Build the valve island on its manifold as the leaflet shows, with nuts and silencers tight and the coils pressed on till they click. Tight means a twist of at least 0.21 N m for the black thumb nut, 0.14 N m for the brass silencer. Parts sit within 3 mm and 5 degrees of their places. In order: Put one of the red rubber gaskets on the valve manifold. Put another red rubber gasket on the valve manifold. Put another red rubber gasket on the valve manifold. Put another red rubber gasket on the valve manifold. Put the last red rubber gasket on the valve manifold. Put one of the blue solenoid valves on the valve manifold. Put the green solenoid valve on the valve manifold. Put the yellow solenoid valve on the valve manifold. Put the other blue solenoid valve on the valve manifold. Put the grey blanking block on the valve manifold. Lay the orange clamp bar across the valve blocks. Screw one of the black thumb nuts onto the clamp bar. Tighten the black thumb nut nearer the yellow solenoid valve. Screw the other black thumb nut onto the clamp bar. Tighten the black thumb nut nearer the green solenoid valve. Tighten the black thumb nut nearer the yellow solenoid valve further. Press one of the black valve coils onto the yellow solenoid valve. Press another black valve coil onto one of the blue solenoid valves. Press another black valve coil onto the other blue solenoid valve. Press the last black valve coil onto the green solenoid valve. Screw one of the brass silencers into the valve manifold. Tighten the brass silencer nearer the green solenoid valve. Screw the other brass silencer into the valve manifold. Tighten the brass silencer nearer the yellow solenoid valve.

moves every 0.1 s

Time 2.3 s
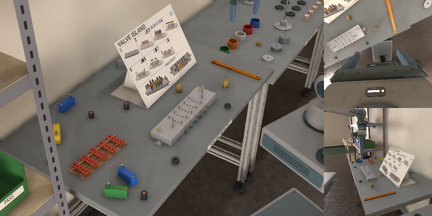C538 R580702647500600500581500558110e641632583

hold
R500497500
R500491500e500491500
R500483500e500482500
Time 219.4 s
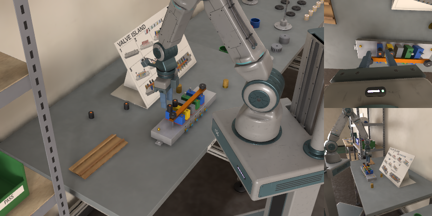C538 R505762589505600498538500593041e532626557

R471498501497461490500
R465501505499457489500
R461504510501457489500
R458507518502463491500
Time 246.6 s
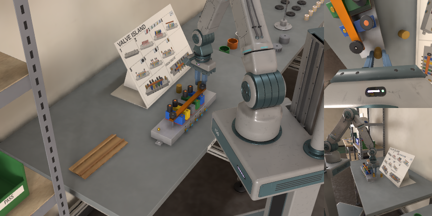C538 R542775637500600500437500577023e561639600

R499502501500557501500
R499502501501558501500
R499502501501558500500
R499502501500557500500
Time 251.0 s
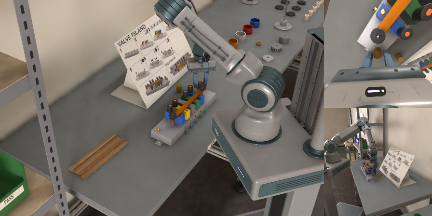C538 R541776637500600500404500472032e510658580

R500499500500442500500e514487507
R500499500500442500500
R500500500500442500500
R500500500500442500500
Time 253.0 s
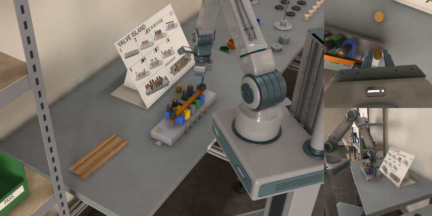C538 R541776637500600500510500599032e553639598

R500500500500443500500e517500506
R500500500500442500500
R500500500500442500500
R501500500500442500500
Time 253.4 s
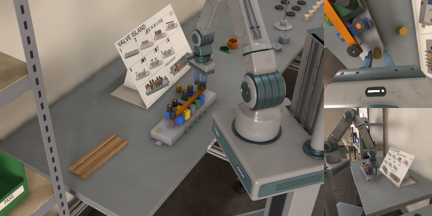C538 R541776637500600500431500573032e561639600

R500500499500443500500
R500500500500443500500
R500500500500442500500
R500500500500442500500
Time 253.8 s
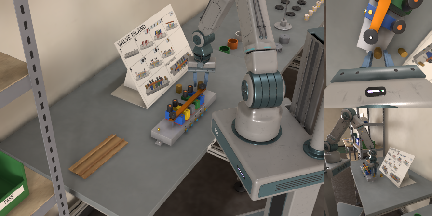C538 R541776637500600500400500495032e570641604

R500500499500443500500
R500500500500456500468e523507508
R500500500500478500500
hold
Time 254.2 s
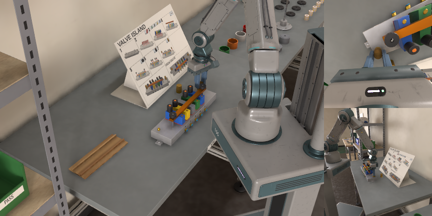C538 R541776637500600500422500438023e578643606

hold
R500500501500513500500
R500500500500536500500
R500500500500552500500
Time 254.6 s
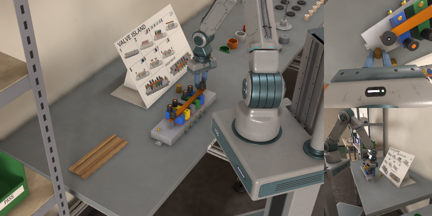C538 R541776637500600500409500457023e576642606

R500500500500557500500
R500500500500557500500
R500500500500557500500
R500500500500557500500
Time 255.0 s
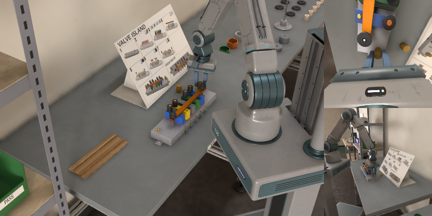C538 R541776637500600500408500540023e567640603

R499500500500557500500
R499500501501557500500
R499499501501557500500
R499499501501557501500
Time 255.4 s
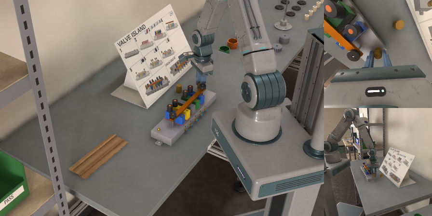C538 R542776637500600500470501595023e559639600

R499499501501557501500
R499499501500557500500
R499499501500557500500
R499499501501557500500
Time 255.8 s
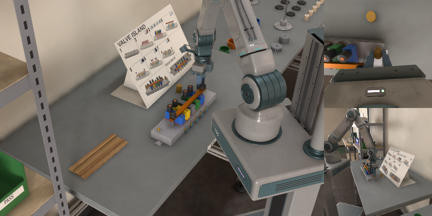C538 R542776637500600499552500586023e551640597

R498499502501557500500
R499499502501557500500
R499499502501557500500
R499499502501557500500
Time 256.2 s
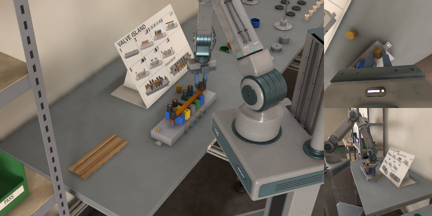C538 R541776636500600499598500518023e542641593

R499499502501557500500
R499499502501557500500
R499499502500557500500
R499499502500557500500
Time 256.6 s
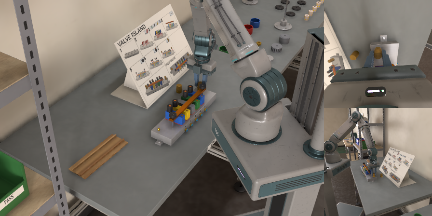C538 R541776636500600500584500446023e533644590

R499499502501557500500
R499499502501557500500
R499498502500557500500
R499498502500557500500
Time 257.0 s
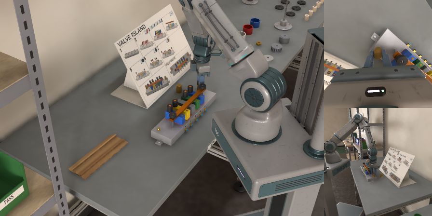C538 R541776637500600500515500401023e524648586

R499498501500557500500
R499498501500557500500
R499498501500557500500
R499498501500557500500
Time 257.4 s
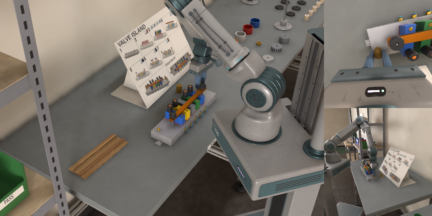C538 R541776637500600500428500431023e516654582

R499498501500557500500
R499498501500545500500e486512492
R499498501500522500500
hold
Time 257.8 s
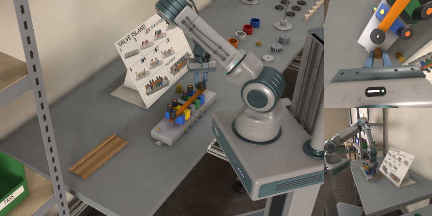C538 R542776637500600500401500484023e510659580

hold
R499498501500499500510
R499498501500499500509
R499498500
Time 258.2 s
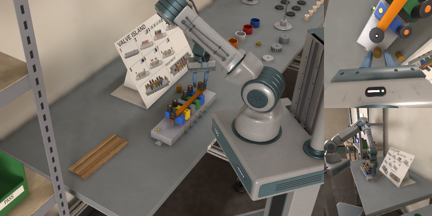C538 R541776637500600500401500486032e510658580

R500500499500500500500
R501501499500496500500
R501501499500476500500
R500500499500455500500
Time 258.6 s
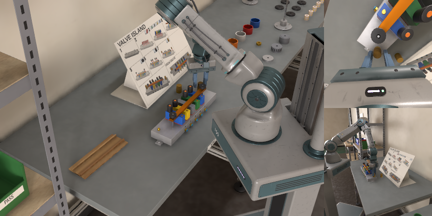C538 R541776637500600500404500471032e511657580

R500499500500445500500
R500500500500443500500
R500500500500442500500
R500499500500442500500
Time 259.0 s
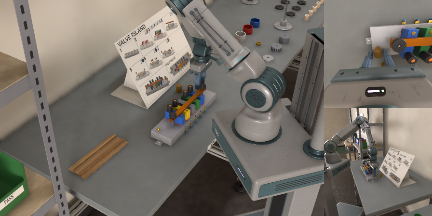C538 R541776637500600500457500410032e519651583

R501499500500443500500
R500500500500443500500
R500500499500443500500
R500500499500443500500
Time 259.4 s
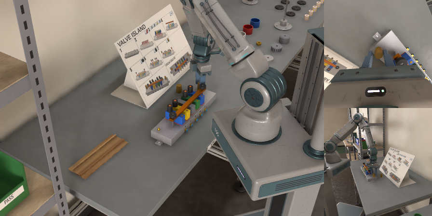C538 R541776637500600500539500408032e527646587

R501499500500443500500
R500500500500443500500
R500500500500443500500
R500500500500443500500
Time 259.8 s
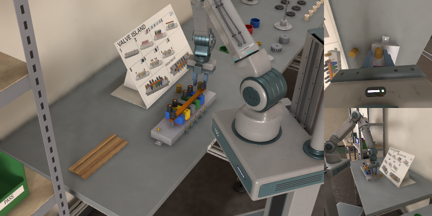C538 R541776637500600500595500469032e536642591

R501499500500443500500
R501500500500443500500
R500500500500443500500
R500500500500443500500
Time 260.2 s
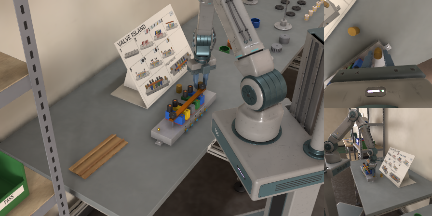C538 R541776637500600500586500551032e546640595

R500500500500443500500
R500500500500443500500
R500500500500443500500
R500500500500443500500
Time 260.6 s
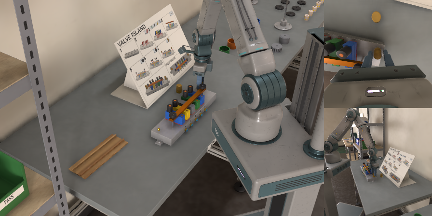C538 R541776637500600500528500596032e554639598

R500500500500443500500
R501500500500444500500
R501500500500444500500
R500500500500443500500
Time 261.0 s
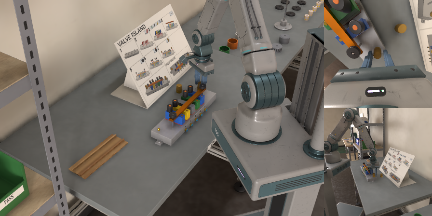C538 R541776637500600500438500579032e562640601

R500500499500443500500e516501506
R500500499500443500500
R500500500500443500500
R500500501500443500500
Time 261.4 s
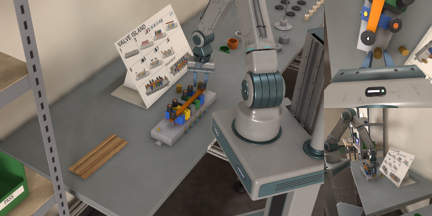C538 R541776637500600500400500505032e570641604

R500500500500443500500
R500500499500447500468
R500500500500467500500e518505505
hold
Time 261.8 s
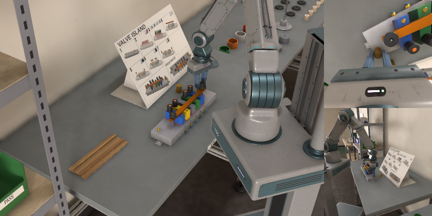C538 R541776637500600500421500439023e578643607

R500500501500499501500
R500500501500504501500
R500500500500524500500
R500500500500546500500
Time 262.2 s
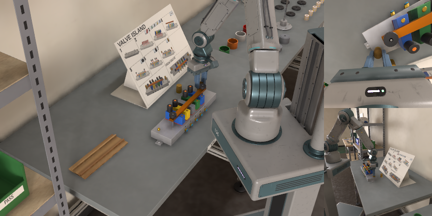C538 R541776637500600500414500448023e577643606

R500500500500556500500
R500500500500557500500
R500499500500557500500
R500499500500557500500
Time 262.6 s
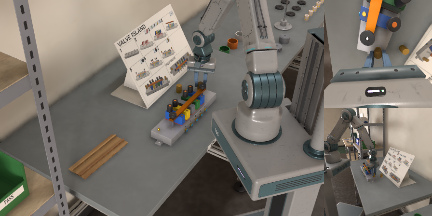C538 R541776637500600500404500529023e569641603

R500499500500557500500
R499499500501557500500
R499499501501557500500
R499499501500557501500
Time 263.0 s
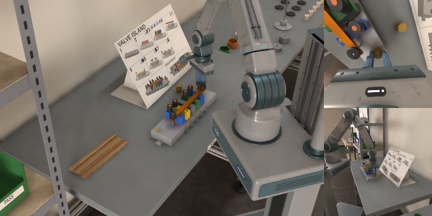C538 R542776637501600500459501591023e560640600

R499499501501557501500
R499499501501557500500
R499499501500557500500
R498499501501556500500
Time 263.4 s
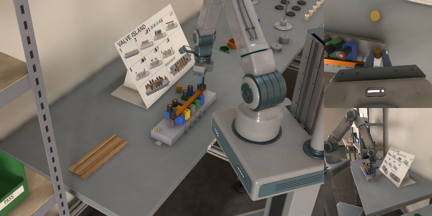C538 R542776637500600499542501591023e553639597

R498499502501556500500
R498499502501557500500
R499499502501557500500
R499499502501557500500
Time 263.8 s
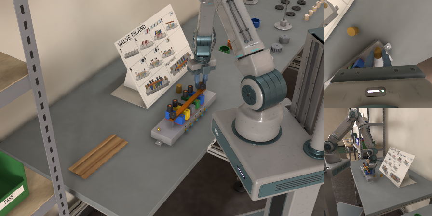C538 R542776636500600499596500529023e544641594

R499498502501557500500
R499498502501557500500
R499498502501557500500
R499498502500557500500
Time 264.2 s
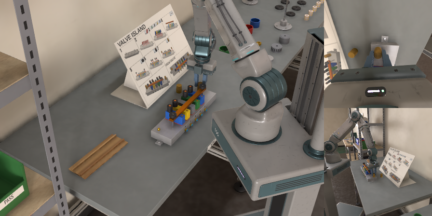C538 R541776636500600500585500447023e535643590

R499498502500556500500
R499498502500556500500
R499498502500557500500
R499498502500558500500
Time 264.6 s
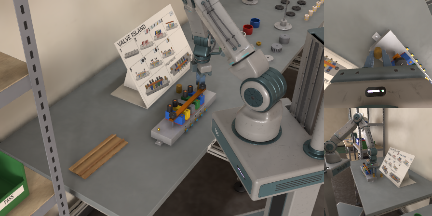C538 R541776637500600499518499402024e526647587

R499498502501558500500
R500499502501554500500
R500499501500534500500
R501500500500514500500
